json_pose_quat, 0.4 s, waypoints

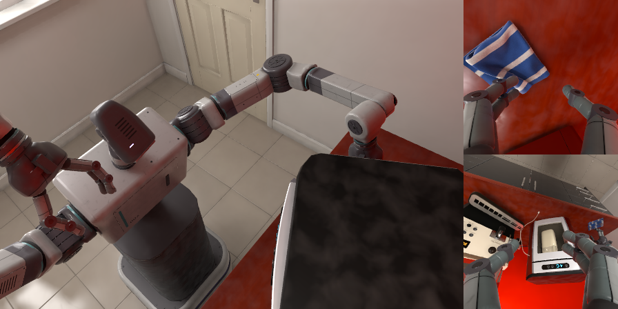R 340 -160 1362, 47 17 -87, -34 94 0, 69, tips 0 -44 146, 12 43 146, -12 43 147. L 637 466 985, 24 5 -97, 95 18 24, 70, tips 0 44 145, 12 -43 147, -12 -43 147. Camera 763 -191 1868, -46 42 -78, 75 65 -9
{"right": {"position": [0.340, -0.160, 1.362], "rotation": [0.255, -0.165, 0.952, 0.046], "gripper": 0.069, "thumb": [0.000, -0.044, 0.146], "index": [0.012, 0.043, 0.146], "middle": [-0.012, 0.043, 0.147]}, "left": {"position": [0.637, 0.466, 0.985], "rotation": [0.078, 0.633, 0.765, 0.095], "gripper": 0.070, "thumb": [0.000, 0.044, 0.145], "index": [0.012, -0.043, 0.147], "middle": [-0.012, -0.043, 0.147]}}

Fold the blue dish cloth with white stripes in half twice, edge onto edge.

{"right": {"position": [0.339, -0.160, 1.362], "rotation": [0.255, -0.166, 0.951, 0.046]}, "left": {"position": [0.633, 0.465, 0.978], "rotation": [0.052, 0.553, 0.829, 0.058], "gripper": 0.045, "thumb": [0.000, 0.031, 0.146], "index": [0.012, -0.030, 0.147], "middle": [-0.012, -0.030, 0.147]}}
